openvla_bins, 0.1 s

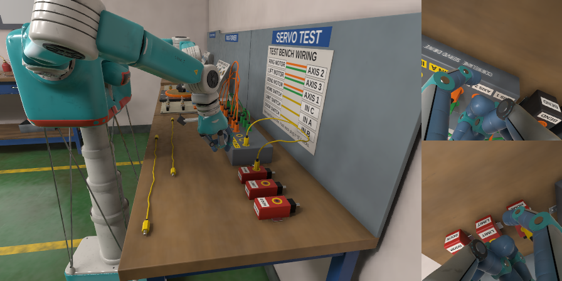R 24 31 688, 21 84 49, 85 -41 33, 0, tips 0 26 78, 25 0 123, 0 25 123, 16 0 92. L -28 -140 1025, 22 92 31, -95 13 30, 0, tips 0 -26 79, 25 0 123, 0 -25 123, 15 0 92. Base. Camera 1256, 0 -92 -39

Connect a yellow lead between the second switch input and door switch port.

122 127 132 116 122 129 0 128 128 128 128 128 128 128 128 128 128 128 128 120 123 140 137 130 134 0 128 128 128 128 128 128 128 128 128 128 128 128 128 128 128
